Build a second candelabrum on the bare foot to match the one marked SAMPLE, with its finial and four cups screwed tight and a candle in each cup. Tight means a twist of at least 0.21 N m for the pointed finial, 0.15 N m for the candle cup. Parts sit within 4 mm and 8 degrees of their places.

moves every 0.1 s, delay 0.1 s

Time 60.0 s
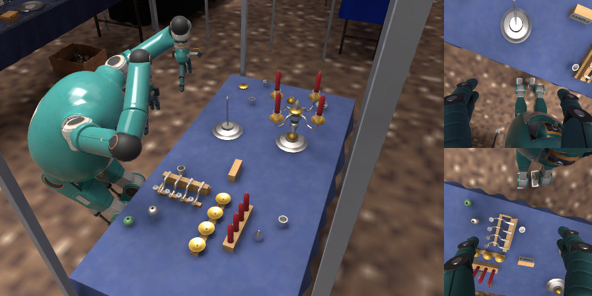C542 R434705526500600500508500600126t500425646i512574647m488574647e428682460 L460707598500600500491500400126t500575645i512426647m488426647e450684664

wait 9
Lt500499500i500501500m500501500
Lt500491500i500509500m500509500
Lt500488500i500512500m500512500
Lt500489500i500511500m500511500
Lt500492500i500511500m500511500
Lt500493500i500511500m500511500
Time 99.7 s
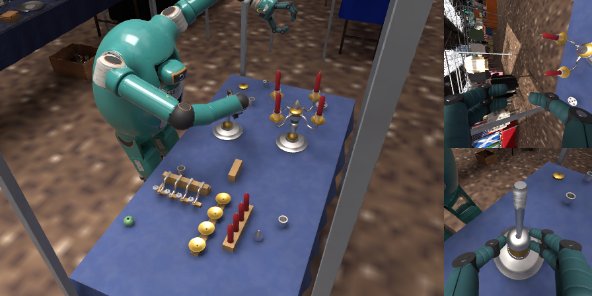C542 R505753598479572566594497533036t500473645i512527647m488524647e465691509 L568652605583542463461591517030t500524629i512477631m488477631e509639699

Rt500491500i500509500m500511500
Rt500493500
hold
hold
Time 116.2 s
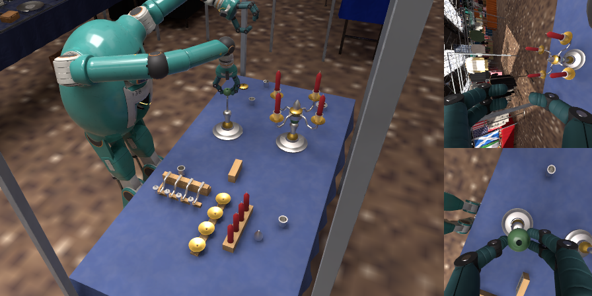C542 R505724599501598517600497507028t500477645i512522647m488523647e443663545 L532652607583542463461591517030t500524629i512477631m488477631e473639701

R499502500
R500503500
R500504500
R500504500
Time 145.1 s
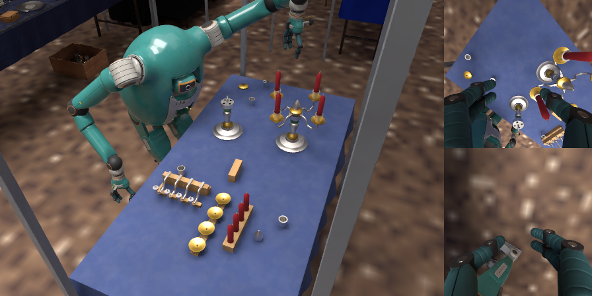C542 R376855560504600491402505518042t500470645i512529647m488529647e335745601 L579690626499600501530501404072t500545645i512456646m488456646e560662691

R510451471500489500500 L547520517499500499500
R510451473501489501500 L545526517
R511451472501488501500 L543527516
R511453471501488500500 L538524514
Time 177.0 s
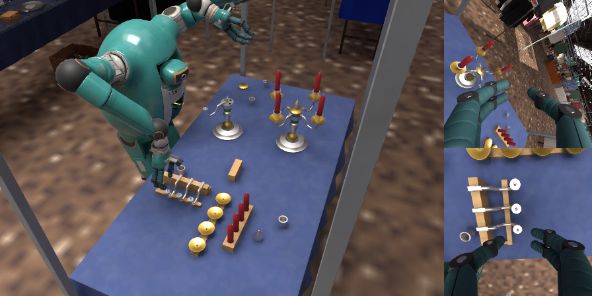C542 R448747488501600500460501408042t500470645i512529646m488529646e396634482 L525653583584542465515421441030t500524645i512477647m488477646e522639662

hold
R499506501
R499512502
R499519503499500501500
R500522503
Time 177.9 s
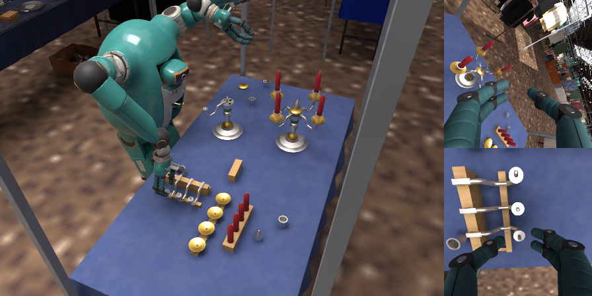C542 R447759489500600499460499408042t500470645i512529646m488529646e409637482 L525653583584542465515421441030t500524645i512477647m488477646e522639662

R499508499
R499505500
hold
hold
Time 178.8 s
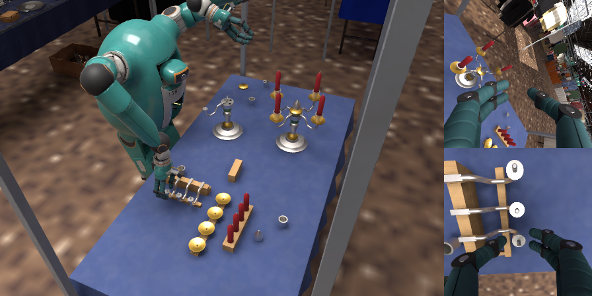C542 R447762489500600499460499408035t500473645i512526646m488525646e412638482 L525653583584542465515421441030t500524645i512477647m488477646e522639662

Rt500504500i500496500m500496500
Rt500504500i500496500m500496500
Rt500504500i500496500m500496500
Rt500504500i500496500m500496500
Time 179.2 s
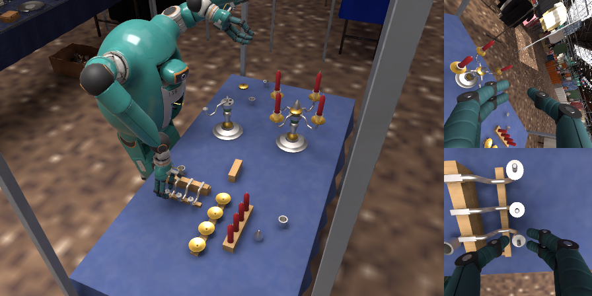C542 R447762489500600499460499408026t500478645i512521646m488521646e412638482 L525653583584542465515421441030t500524645i512477647m488477646e522639662

Rt500504500i500496500m500496500
Rt500504500i500496500m500496500
Rt500504500i500496500m500496500
Rt500499500i500496500m500496500
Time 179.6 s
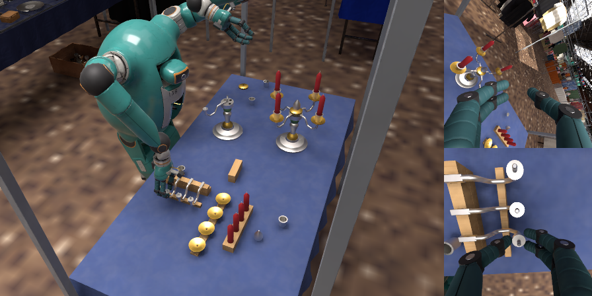C542 R447762489500600499460499408017t500482645i512517646m488517646e412638482 L525653583584542465515421441030t500524645i512477647m488477646e522639662

Ri500496500m500501500
Rt500501500i500501500m500499500
Rt500512496i500495498m500493497
Rt500519493i500489495m500486495
R500499500t500518492i500486494m500486494
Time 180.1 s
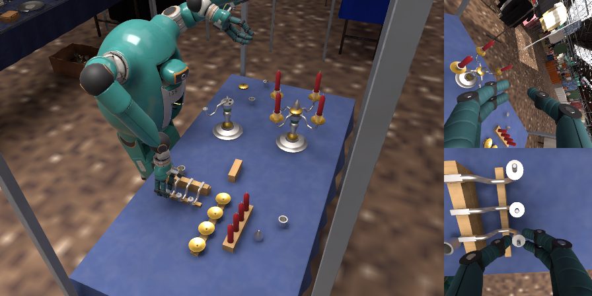C542 R447762489500600499460499408015t500483645i512515646m488515647e412638482 L525653583584542465515421441030t500524645i512477647m488477646e522639662

R501497500m500485495
R500494501i500487495
R500491501
R500488500m500486494
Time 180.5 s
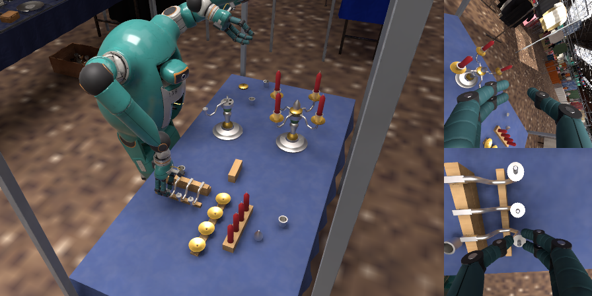C542 R448761489500600499460499408012t500485645i512513645m488514646e411638483 L525653583584542465515421441030t500524645i512477647m488477646e522639662

R500486500
R500484500t500518492m500485494
R500485500t500520490i500486494m500484493
R500489500t500522489i500484493m500482492
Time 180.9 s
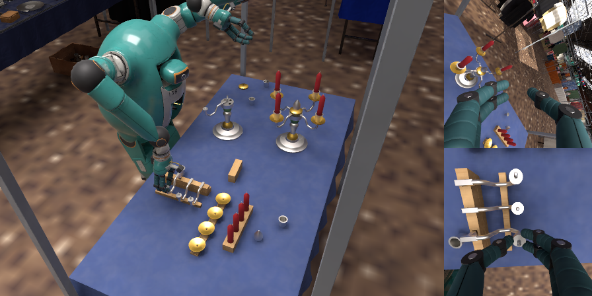C542 R447755489500600499460499408011t500485645i512513645m488514646e405635482 L525653583584542465515421441030t500524645i512477647m488477646e522639662

R500493500t500523488i500483493m500481491
R500496500
hold
hold
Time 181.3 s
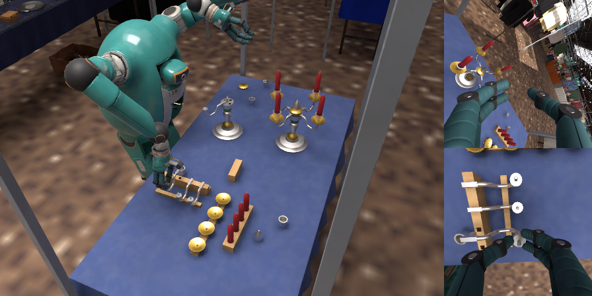C542 R447752489500600499460499408011t500485645i512512645m488514646e402634482 L525653583584542465515421441030t500524645i512477647m488477646e522639662

hold
hold
hold
R500500501
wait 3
R500491500
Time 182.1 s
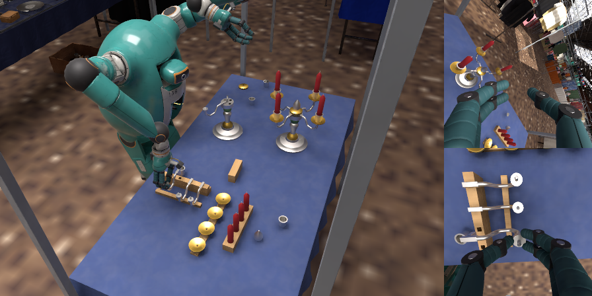C542 R447752490500600499460499408011t500485645i512512645m488514646e402634482 L525653583584542465515421441030t500524645i512477647m488477646e522639662

R501482500
R501472501
R500465501
R501463501
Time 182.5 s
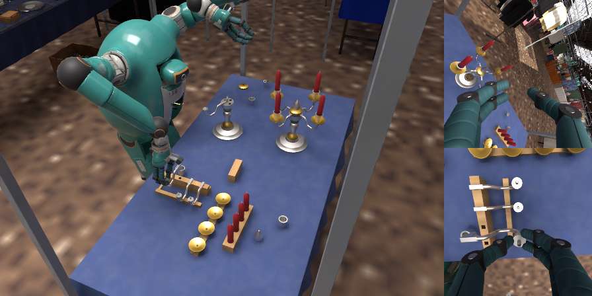C542 R448745490500600499460499408011t500485645i512512645m488514646e395633482 L525653583584542465515421441030t500524645i512477647m488477646e522639662

R501468501
R501477500501500501500
R500486500e490506498
R500494500e495505498
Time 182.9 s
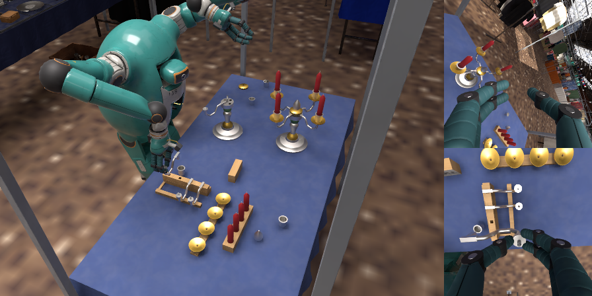C542 R448731490500600500461500408011t500485645i512512645m488514646e384635482 L525653583584542465515421441030t500524645i512477647m488477646e522639662

hold
R500500500
hold
hold
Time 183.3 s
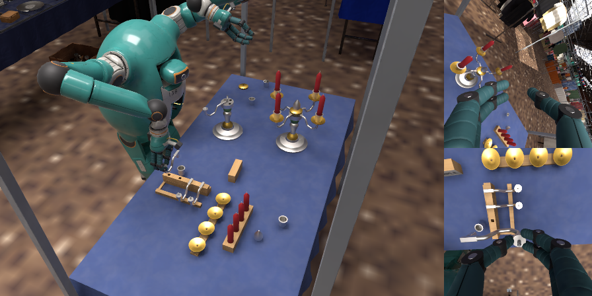C542 R448730490499600500460500408011t500485645i512512645m488514646e383636481 L525653583584542465515421441030t500524645i512477647m488477646e522639662

hold
R499498498
R498497496500500499500
R498496495
R497496496
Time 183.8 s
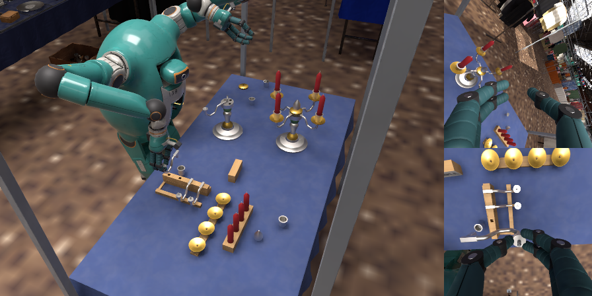C542 R448729489500600500460500408011t500485645i512512645m488514646e381638481 L525653583584542465515421441030t500524645i512477647m488477646e522639662

R498496496500499499500
R500497498500498499500e489527492
R502499499501497500500e495523492
R503499501501496500500e498530491
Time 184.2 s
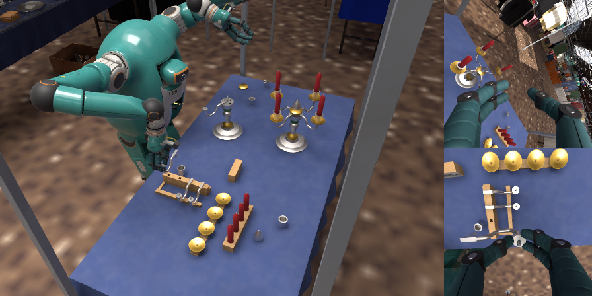C542 R447728488501600500462501408011t500485645i512512645m488514646e375648477 L525653583584542465515421441030t500524645i512477647m488477646e522639662

R507500505501495500500e502536489
R510500507500494500500e508535489
R512501509500493500500e514535491
R514499510500492501500e519530492
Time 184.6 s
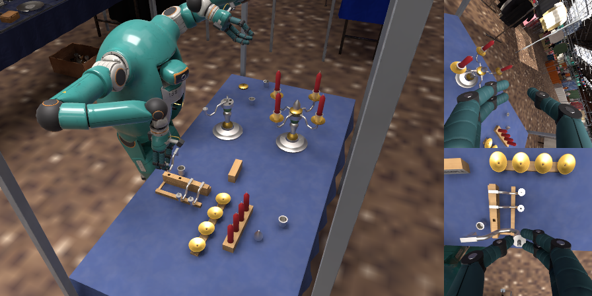C542 R451728490501600501470501405011t500485645i512512645m488514646e376663473 L525653583583542465515421441030t500524645i512477647m488477646e523639662

R514497510499492501500e519526493
R513496509499492500500e521522496
R511500509500493501500
R510497506499495500500
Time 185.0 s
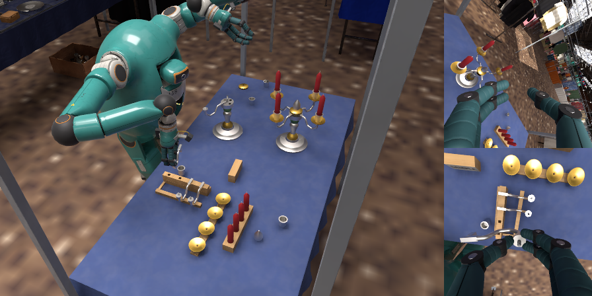C542 R456727494500600500482500402011t500485645i512512645m488514646e385674470 L525653583584542465515421441030t500524645i512477647m488477646e522639662

R506499505499497500500
R503499503
R500499501500499500500
hold
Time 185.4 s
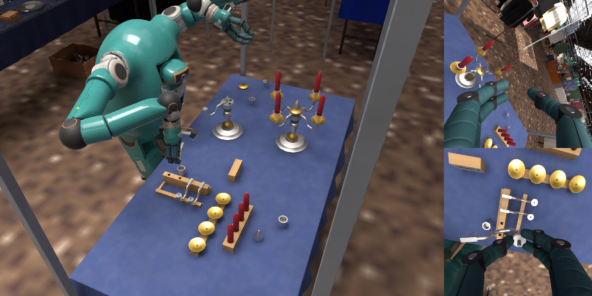C542 R459726496500600499485499401011t500485645i512512645m488514646e389678470 L525653583584542465515421441030t500524645i512477647m488477646e522639662

Rt500523488i500485494m500481491
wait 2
R500499500
R501497500
R501496500
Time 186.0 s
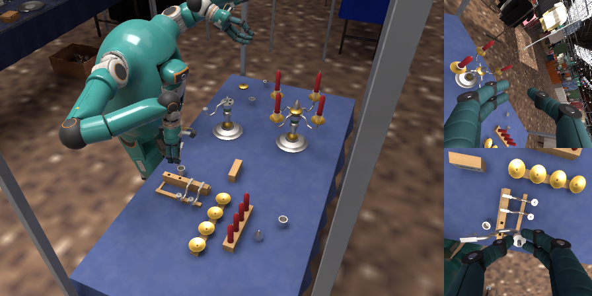C542 R458726496500600499486499401011t500485645i512512646m488514646e389677470 L525653583584542465515421441030t500524645i512477647m488477646e522639662

R500498500
hold
hold
R501493501500498499500 L505498504499502500500e498497514
R501486502499495499500 L513497508498504501500e496496531
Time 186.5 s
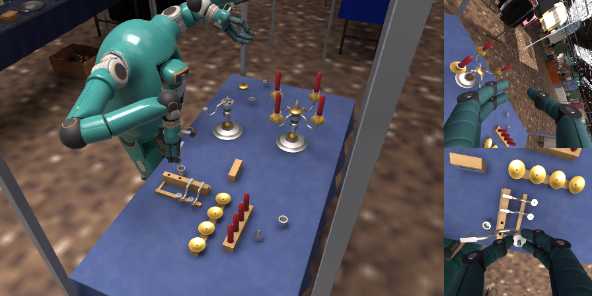C542 R459725496500600499486499401011t500485645i512512646m488514646e389677470 L525653583584542465515421441030t500524645i512477647m488477646e522639662

R502476505499490500500 L525497515497508503500e495507551
R503468508500486500500e508482499 L536498520496512504500e494524564
R506466512500484500500e513480499 L543498523495514505500e488531569
R510469517500482500500e521484499 L546498524494515505500e479526566
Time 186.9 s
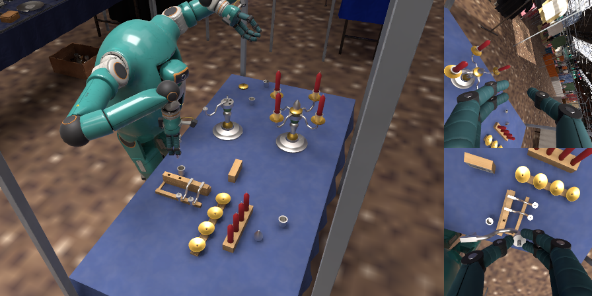C542 R459716497501600498500498400011t500485645i512512646m488514646e392672469 L535652588577543454511419443030t500524645i512477647m488477646e520643682

R516479525500481500500e532491499 L549497525494516505500
R520489532500481500500e540495500 L551498526494516504500
R522495538500481500500e544494503 L549498525494515504500
R523499539500481500500e544490506 L543498522495513504500
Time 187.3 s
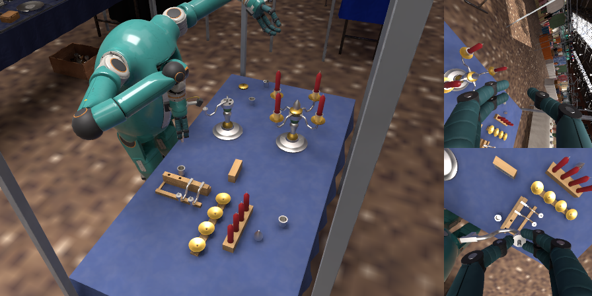C542 R466706508502600498528498404011t500485645i512512646m488514646e404668469 L555651598561544434505415447030t500524645i512477647m488477646e510652706

R523500538500481499500e544492509 L530498516496509502500
R522500538500481499500e544494511 L518501509497506501500
R521499538500482499500e544494514 L508500504
R522499539500481499500e545497517
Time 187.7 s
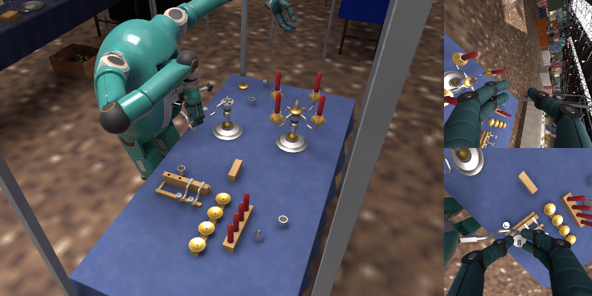C542 R475706525503600498554497416011t500485645i512512646m488514646e424664473 L569651606549542424501412453030t500524645i512477647m488477646e507655711

R522499540500481500500e543495520
R522499540500481500500e541491523
R522499540500481499500e539494525
R523500540500481499500
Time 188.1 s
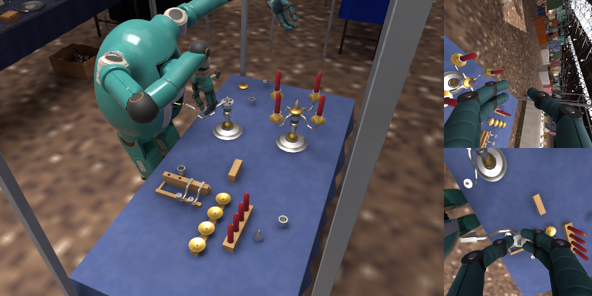C542 R485706542504600498576496435011t500485645i512512646m488514646e443661482 L569650606549542423501412453030t500524645i512477647m488477646e507655711

R523499540500482499500
R522500540500482499500
R521500540500481499500
R522500539500481499500
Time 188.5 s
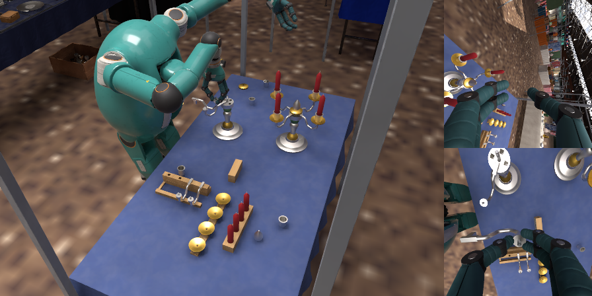C542 R495706560505600498591495458011t500485645i512512646m488514646e460662495 L570650606549542423501412453030t500524645i512477647m488477646e508655711

R523500539500481500500
R524499539500481500500
R523498540500481499500
R523499540500481499500 L500500500
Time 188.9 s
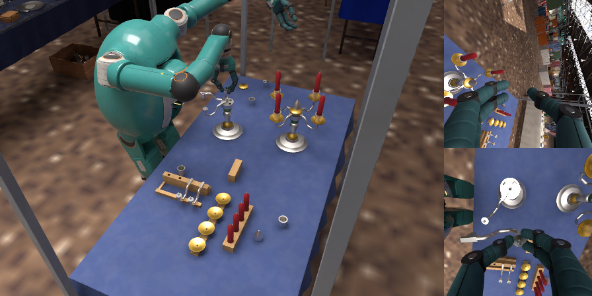C542 R505706577505600499599495486011t500485645i512512646m488514646e471662511 L569651606549542423501412453030t500524645i512477647m488477646e508655711

R522500540499481499500
R521500540499481499500
R522500540500481499500
R523501537500482499500
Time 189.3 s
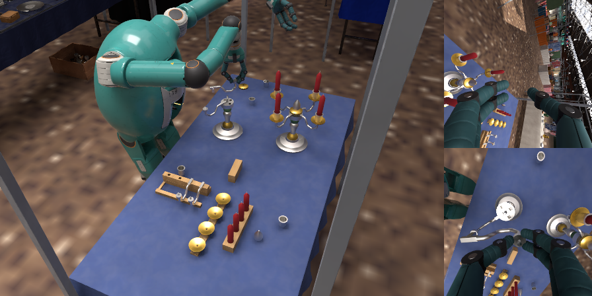C542 R514706595506600500599494515011t500485645i512512646m488514646e479661529 L570651606549542423501412453030t500524645i512477647m488477646e508655711

R520505533500482499500
R517510529500483499500
R513515522500485499500
R510518516500487499500
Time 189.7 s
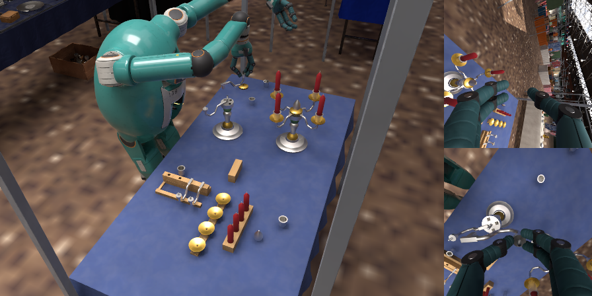C542 R523708610506600501591494541011t500485645i512512646m488514646e481661546 L570651606549542423501412453030t500524645i512477647m488477646e508655711

R507518510500490500500
R505515507500492500500
R503511505500494499500
R501507503500497499500
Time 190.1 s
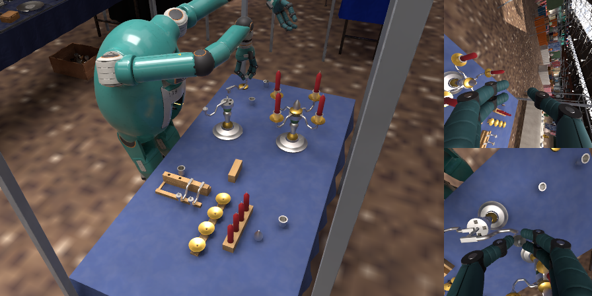C542 R526715615506600502584494554011t500485645i512512646m488514646e482664552 L570651606549542423501412453030t500524645i512477647m488477646e508655711

R500503501
R500501500500499500500
R500501500
hold
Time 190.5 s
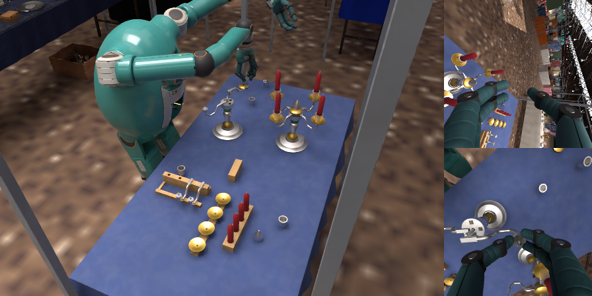C542 R527718616507600502581493558011t500485645i512512646m488514646e482665552 L569650606549542423501412453030t500524645i512477647m488477646e508655711

hold
R500499500
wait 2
R500500500 L500501500
R500501500 L501502500
L501502500
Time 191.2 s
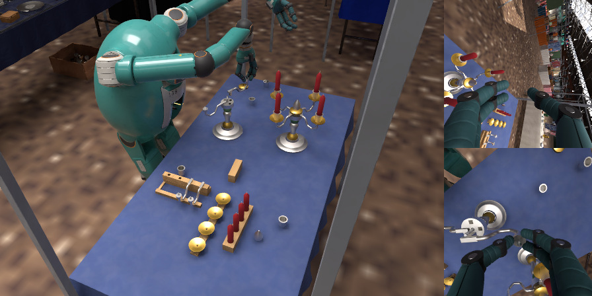C542 R527718616507600502581493558011t500485645i512512646m488514646e482665552 L570651606549542423501412453030t500524645i512477647m488477646e508655711

hold
hold
R500500500
R500504499
R500508499500501500500
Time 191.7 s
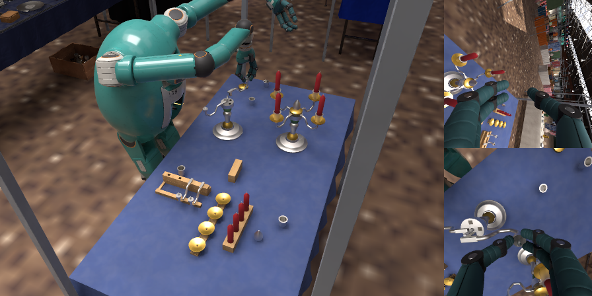C542 R527718616507600502581493558011t500485645i512512646m488514646e482666552 L570651606549542423501412453030t500524645i512477647m488477646e508655711

R501510499501502500500
R502511500
R501508500
R500504500
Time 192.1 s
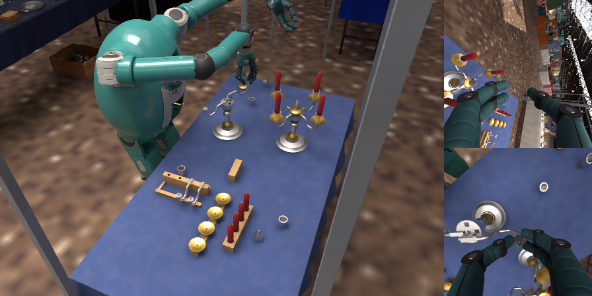C542 R527722616507600503582492557011t500485645i512512646m488514646e482668552 L570651606549542423501412453030t500524645i512477647m488477646e508655711

R500502500
hold
hold
hold
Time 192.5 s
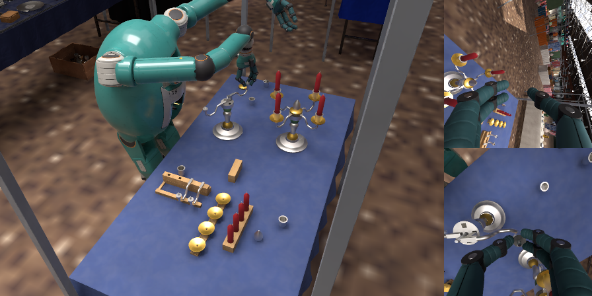C542 R527724616507600503582492557011t500485645i512512646m488514646e482669552 L570651606549542423501412453030t500524645i512477647m488477646e508655711

R499500500
R499501501500501499500
R500503501
R501505501
R501505501
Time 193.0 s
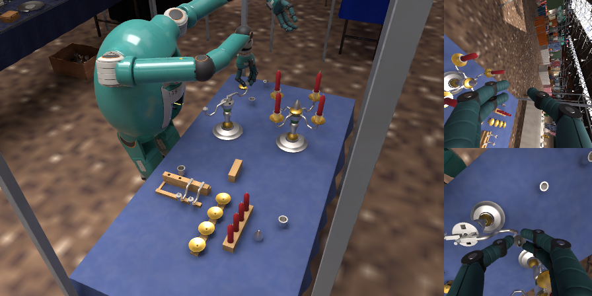C542 R527725616508600503582492556011t500485645i512512646m488514646e482669551 L570651606549542423501412453030t500524645i512477647m488477646e508655711

R500504500
R500503500
hold
R500501500
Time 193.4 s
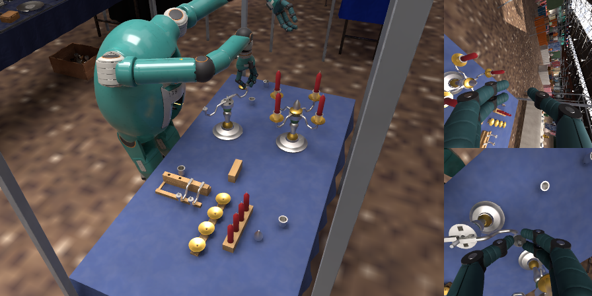C542 R527727616508600503582492556011t500486644i512513646m488514646e482670552 L570651606549542423501412453030t500524645i512477647m488477646e508655711

hold
hold
hold
R500501500
R500502499501500500500
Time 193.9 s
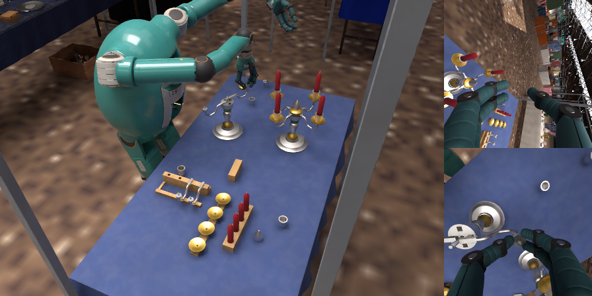C542 R527727616508600503582492556011t500486644i512513646m488514646e482670552 L570651606549542423501412453030t500524645i512477647m488477646e508655711

R500504499502500499500
R500505499
R500505500501500499500
R500504500t500518492i500488496m500484494
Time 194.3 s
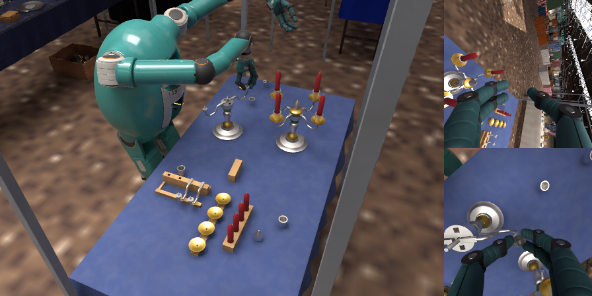C542 R527729616509599505582490556011t500486644i512513646m488514646e482672550 L570651606549542423501412453030t500524645i512477647m488477646e508655711

Rt500506498i500496499m500494498
Rt500499500i500501500m500501500
Rt500498500i500502500m500502500
Rt500497500i500503500m500503500
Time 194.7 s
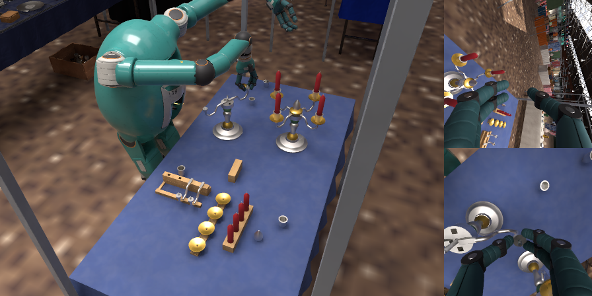C542 R527730616510599505582489556014t500484645i512514647m488516647e482672549 L570651606549542423501412453030t500524645i512477647m488477646e508655711

Rt500496499i500503499m500503499
R500500500500500499500t500490500i500511499m500509499
Ri500512500m500510500
Ri500508500m500508500
Rt500497501i500503501m500503501
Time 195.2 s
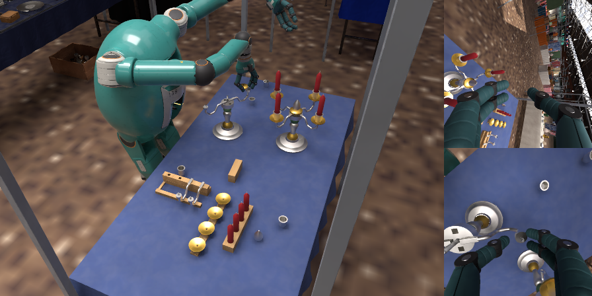C542 R527730616510599505582488556031t500476645i512523646m488524646e482672549 L570651606549542423501412453030t500524645i512477647m488477646e508655711

hold
Rm500499500
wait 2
R499496500
R499492500
R499485500
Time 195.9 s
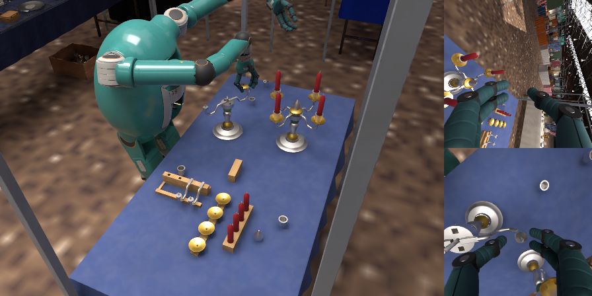C542 R527729616510599505582488556036t500473646i512526647m488526647e482672549 L570651606549542423501412453030t500524645i512477647m488477646e508655711

R499480499
R497479496500502501500
R494482491501505501500t500497500i500503500m500503500
R490490482501510500500
